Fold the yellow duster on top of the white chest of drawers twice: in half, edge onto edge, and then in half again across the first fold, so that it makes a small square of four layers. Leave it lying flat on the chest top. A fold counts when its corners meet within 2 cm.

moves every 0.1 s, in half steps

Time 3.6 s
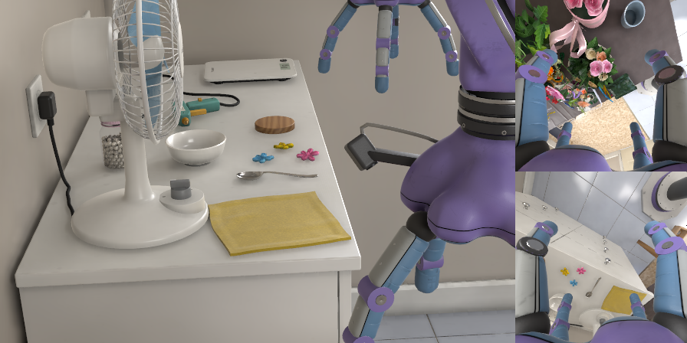C522 R553596613500600500479500402195t500390679i609500679m500609679r391500679 L544596400500600500475500597196t500610679i610500679m500390679r390500679

Rt500501500i499500500m500499500r501500500
R495502493500496502500t500512500i488500500m500488500r512500500
R489504477501488504500
R481506460503478504500t500510499i489500499m500490499r510500499
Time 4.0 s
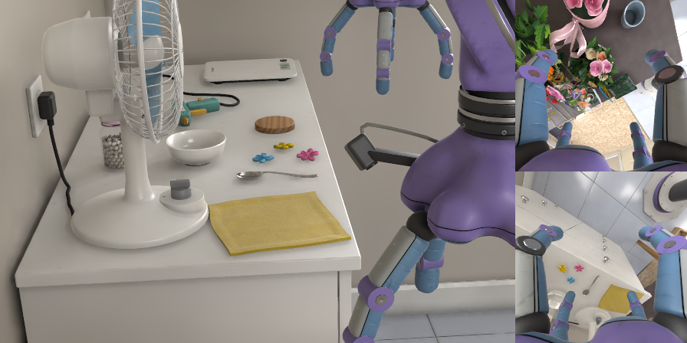C522 R551597610498600500485500401176t500402679i598500679m500598679r402500679 L544596400500600500475500597196t500610679i610500679m500390679r390500679

R475510449503470506500t500506499i490500499m500490499r510500499
R470512441503466508500t500505500i489500500m500489500r511500500
R470512439505464509500t500505500i488500500m500488500r512500500
R470510439505466509500t500507500i487500500m500487500r513500500
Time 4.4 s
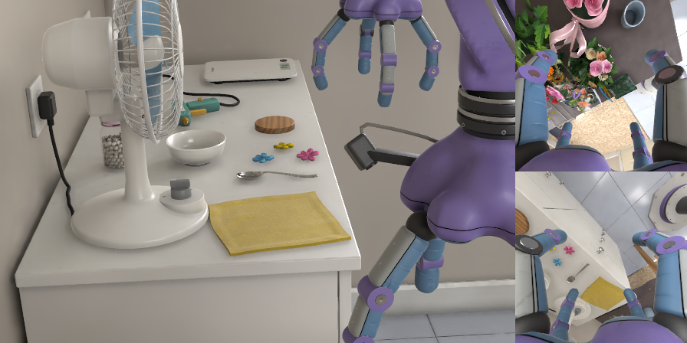C522 R545599598493600502510502401156t500409679i584500679m500584679r416500679 L544596400500600500475500597196t500610679i610500679m500390679r390500679

R470510439503466508500t500508500i488500500m500488500r512500500
R470510441503466508500t500509500i488500500m500488500r512500500
R470512441503466510500t500509500i495500500m500495500r505500500
R472512441503466510500t500509500i495500500m500495500r505500500
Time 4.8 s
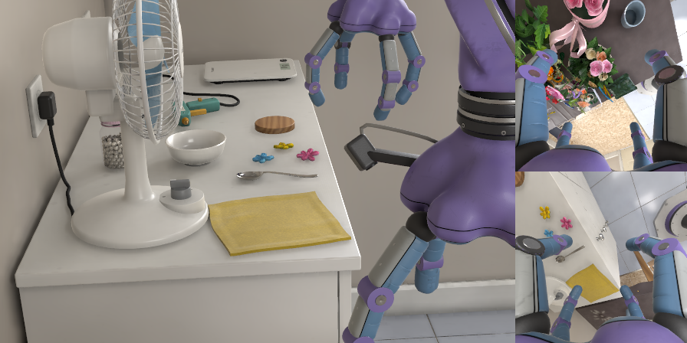C522 R538601585487599501535505407132t500421679i572500679m500573679r427500679 L544596400500600500475500597196t500610679i610500679m500390679r390500679

R470512439503466510500t500509500
R470512439503466510500t500499500
R470512441505466509500t500505500i487500499m500487499r513500499
R472514441503466510500i499500500m500499500r501500500
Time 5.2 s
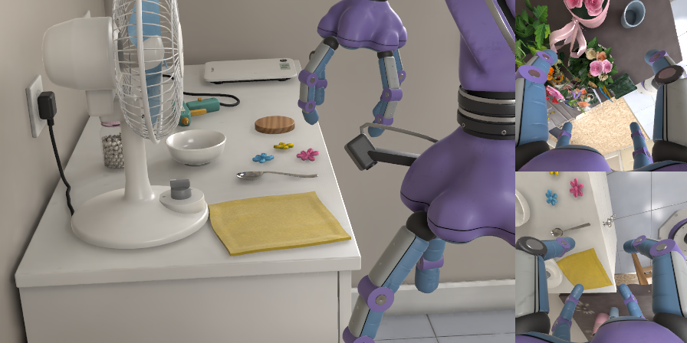C522 R531604572481598499557511419118t500427679i564500678m500565678r435500678 L544596400500600500475500597196t500610679i610500679m500390679r390500679

R474520441503466510500t500509499i492500499m500492499r508500499
R478532444503466510500t500502500i506500500m500506500r494500500
R481544446503466510500
R487558451503468508500i506500501m500506501
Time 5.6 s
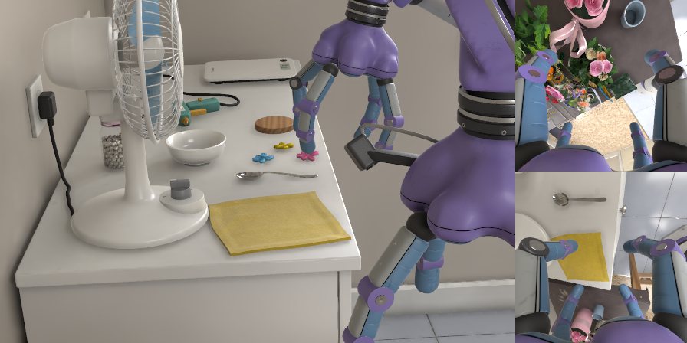C522 R526612560476597496575516436118t500431679i568500678m500569678r431500678 L544596400500600500475500597196t500610679i610500679m500390679r390500679

R495566460501474508500
R500560472501480506500
R502544482501486506500
R501526490
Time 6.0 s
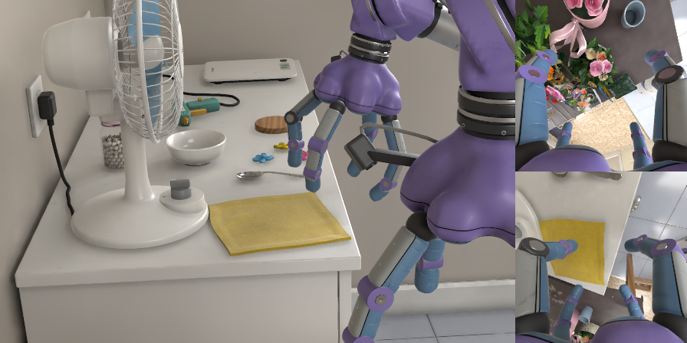C522 R526623554474596493583519448120t500430679i570500679m500570679r430500678 L544596400500600500475500597196t500610679i610500679m500390679r390500679

R502512498500498502500
hold
hold
hold
R500514500
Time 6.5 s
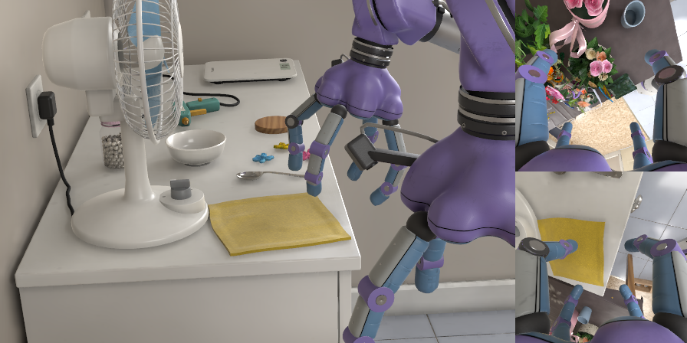C522 R526623554473596494583520448120t500430679i570500679m500570679r430500678 L544596400500600500475500597196t500610679i610500679m500390679r390500679

R500528498
R500540498500502500500
R498544500
R498538500
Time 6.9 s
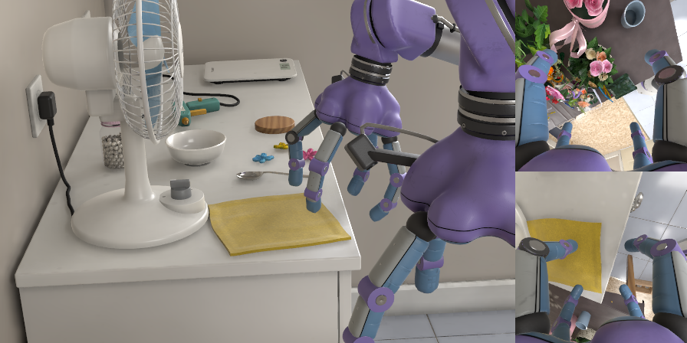C522 R526631554473596494583520447120t500430679i570500679m500570679r430500678 L544596400500600500475500597196t500610679i610500679m500390679r390500679

R500530498
R500524498
R500520500
R500516502
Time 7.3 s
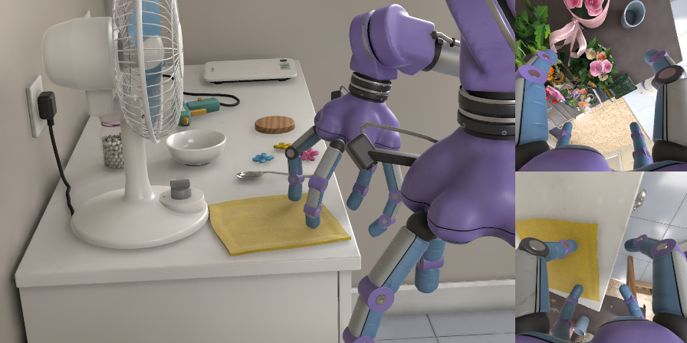C522 R526636554473596494583520447120t500430679i570500679m500570679r430500678 L544596400500600500475500597196t500610679i610500679m500390679r390500679

R500514500
hold
Rr500500501
hold
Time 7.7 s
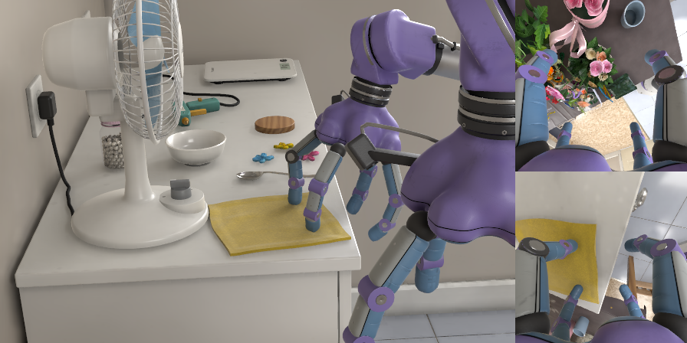C522 R526638554472596493582520447120t500430679i570500679m500570679r430500678 L544596400500600500475500597196t500610679i610500679m500390679r390500679

hold
R512504500500506498500r500501501
R524504501500510498500
R532502500502514498500
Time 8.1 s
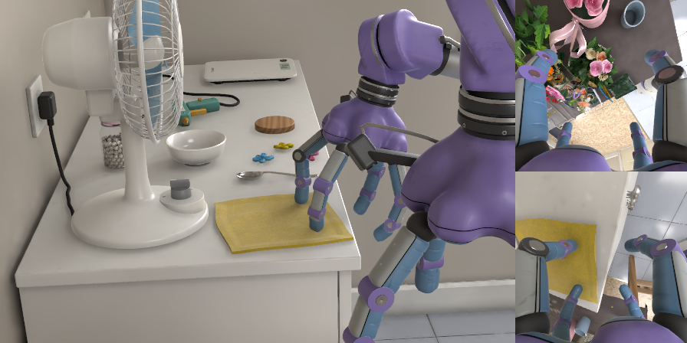C522 R529638554472596494580520443120t500430679i570500679m500570679r429499679 L544596400500600500475500597196t500610679i610500679m500390679r390500679

R534502499502514498500
R534502499502514498500r502502500
R534502499502514498500
R532500500500512498500r502502500
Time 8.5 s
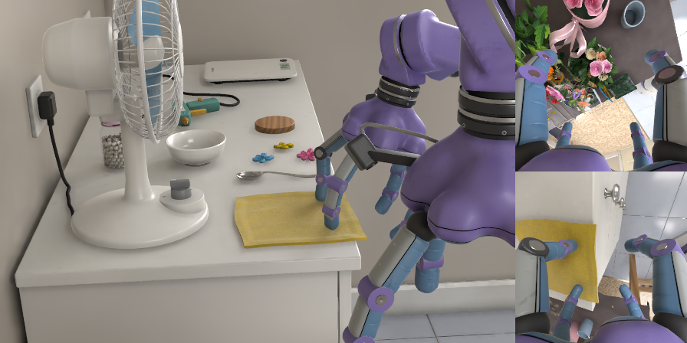C522 R536637554472596498573520435120t500430679i570500679m500570679r429500679 L544596400500600500475500597196t500610679i610500679m500390679r390500679

R526500499500510500500r503502500
R508500499499506510500
R490498497501502520500
R476498499499500522500r500499500
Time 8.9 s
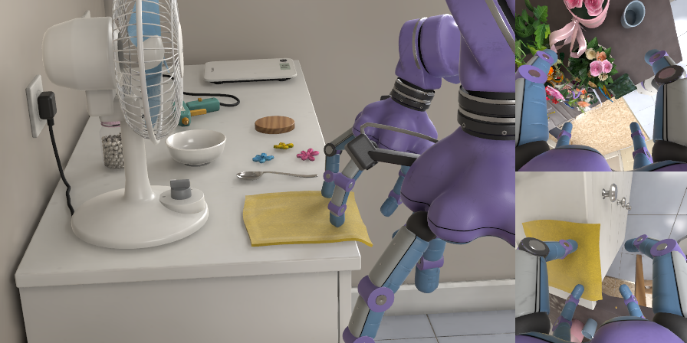C522 R536637553463593498569526432120t500430679i570500679m500570679r432502679 L544596400500600500475500597196t500610679i610500679m500390679r390500679

R465498497499498522500
R457500498500498516500r499499500
R453504498499500508500
R455504498
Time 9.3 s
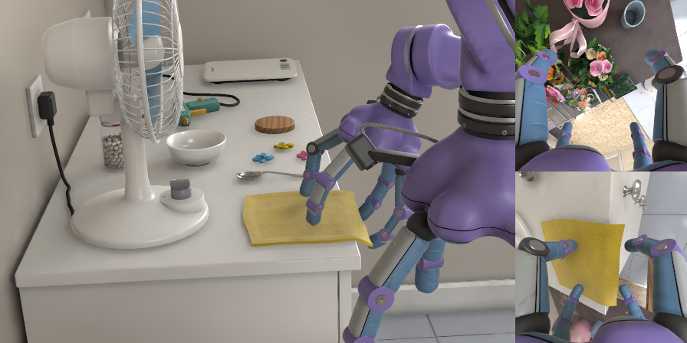C522 R527637553455589497567532433120t500430679i570500679m500570679r431500679 L544596400500600500475500597196t500610679i610500679m500390679r390500679

R466502499501500504500t500504500i496500500m500496500r503500500
R484500498t500506500i491500499m500491499r509500499
R500502500t500504500i496500500m500496500r505500500
R506500501t500505500i499500500m500495500r504500500
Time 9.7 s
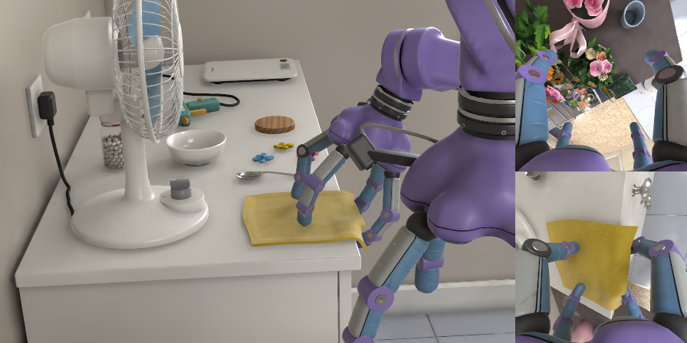C522 R524638553453588498566533433110t500435679i565500679m500564679r437500679 L544596400500600500475500597196t500610679i610500679m500390679r390500679

R506498501t500507499i490500499m500491499r508500499
R506498499t500514498i479500496m500480496r520500496
R506496499t500503500i497500500m500497500r504500500
R504496499t500503501r501500501
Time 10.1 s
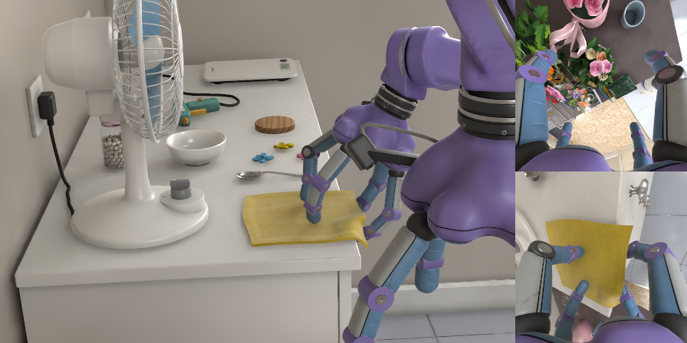C522 R525637553453588498566533433090t500445678i555501678m500554678r448500678 L544596400500600500475500597196t500610679i610500679m500390679r390500679

R504496499t500502501i497499501m500497501r502500501
R504496501500500498500t500506499i490500499m500490499r508500499
R504494501499500496500t500506499i488500498m500489498r510500498
R504496499t500504501i496500501m500497501r503500501
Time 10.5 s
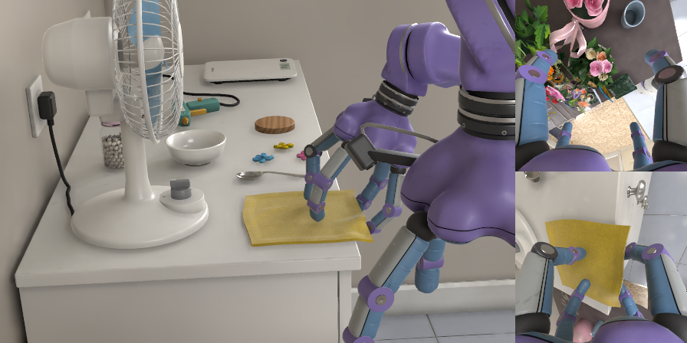C522 R526636553455589497567532433077t500451678i548500677m500547677r455500677 L544596400500600500475500597196t500610679i610500679m500390679r390500679

R504496499499500496500t500508501i503500501m500504501r501500501
R506496501t500503500i505500501r502500501
R504496501501500496500t500505500r504500500
R506496499t500504500
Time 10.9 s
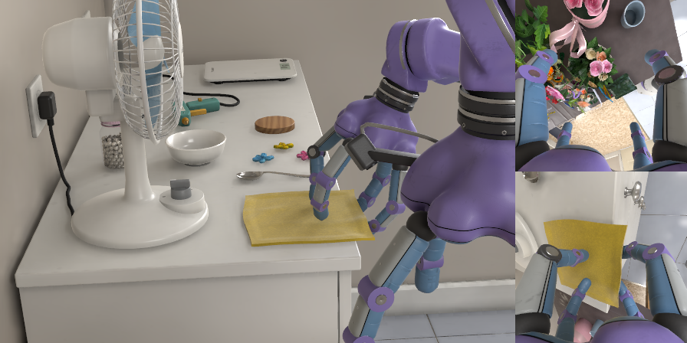C522 R527635553457590498567531433075t500457679i552500679m500551678r457500678 L544596400500600500475500597196t500610679i610500679m500390679r390500679

R504496499499500496500t500510500r509500500
R504498501499500496500t500504499i492500499m500492499r506500499
R504496501t500508496i481500495m500482495r515500494
R506496499501500496500t500504501i491500501m500492501r503500501
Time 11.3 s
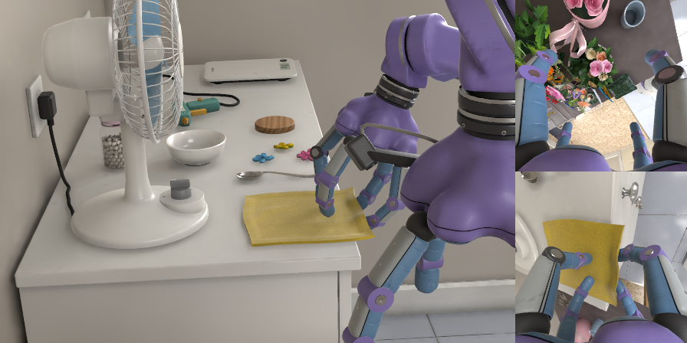C522 R528635553459591498568529433055t500466676i541500676m500540676r469500675 L544596400500600500475500597196t500610679i610500679m500390679r390500679

Rt500508502i491500502m500492502r506500503
R504498499499500496500t500507502i493500502m500494502r505500503
R504496501499500496500t500508500i488500500m500489500r511500500
R504496501t500505500i487500500m500488500r506500500
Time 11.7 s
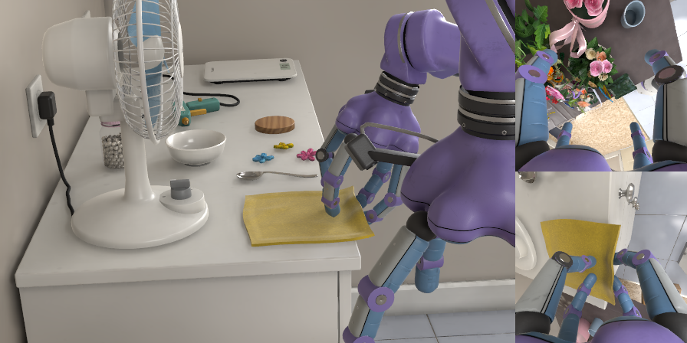C522 R529634553461592498569527433038t500475679i531500679m500532679r475500679 L544596400500600500475500597196t500610679i610500679m500390679r390500679

R504496499499500496500t500505500i488500500m500488500r505500500
R504496499t500505500i488500500m500488500r505500500
R504496501501500496500t500505500i490500500m500487500r506500500
Rt500505500m500494500r506500500
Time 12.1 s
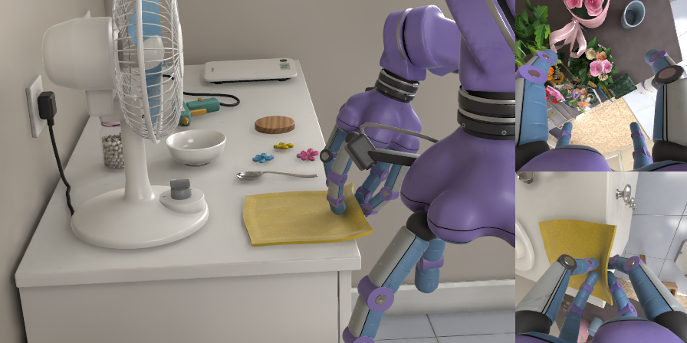C522 R530633553463593498569526433018t500481679i518500680m500518680r481500679 L544596400500600500475500597196t500610679i610500679m500390679r390500679

R504498499499500496500t500505500i494500499m500494499r506500499
Rt500502499i496500498m500496498r503500498
Rt500508496i486500493m500486493r513500493
Rt500513492i478499487m499478487r521500488
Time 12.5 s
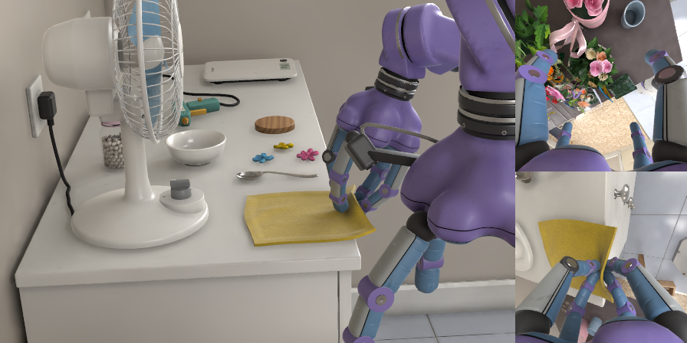C522 R531633553465594498570525433007t500485678i513502678m502512677r487498677 L544596400500600500475500597196t500610679i610500679m500390679r390500679

Rt500519488i470499480m499471481r528501481
Rt500520487i469499478m497471479r528503480
hold
Ri469499478r527504481
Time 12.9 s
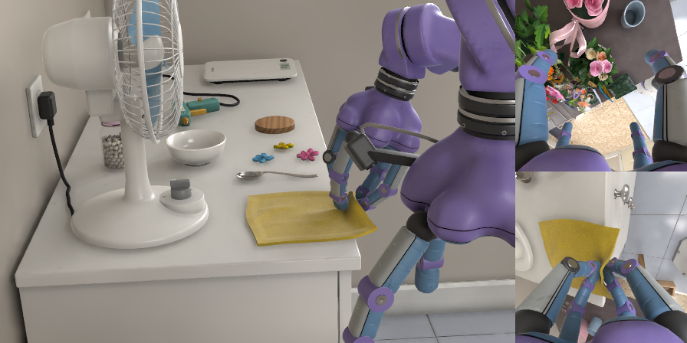C522 R531633553465594498570525433003t500487677i513501678m503510676r489496676 L544596400500600500475500597196t500610679i610500679m500390679r390500679

hold
hold
hold
hold
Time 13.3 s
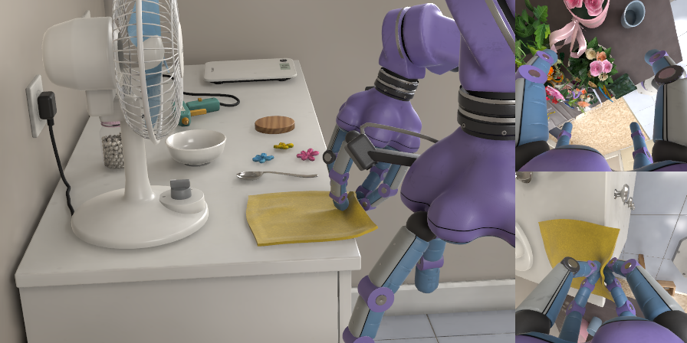C522 R531633553465594498570525433004t500487677i513501678m503510676r489496676 L544596400500600500475500597196t500610679i610500679m500390679r390500679

hold
hold
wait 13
R496486501500498500500
R492472501500496500500
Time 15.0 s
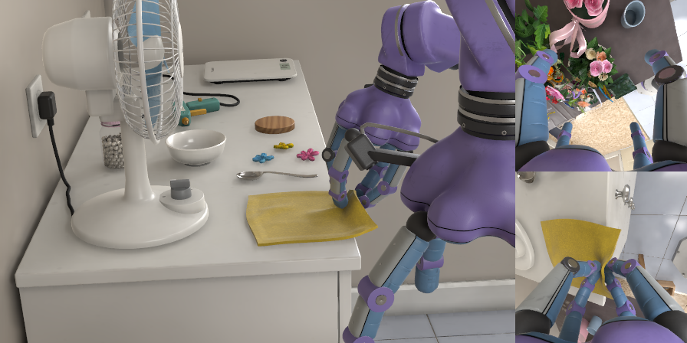C522 R530631553465594498570525434004t500487677i513501678m503510676r489496676 L544596400500600500475500597196t500610679i610500679m500390679r390500679

R486464502500496500500
R482464500500496498500
R474466499
R467472498
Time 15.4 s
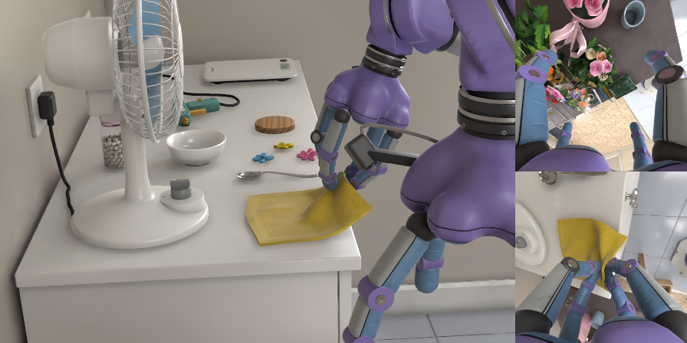C522 R526624553466594497572524435004t500487677i512501678m502510676r489496676 L544596400500600500475500597196t500610679i610500679m500390679r390500679

R461476497
R459482495
R457490496
R457496496
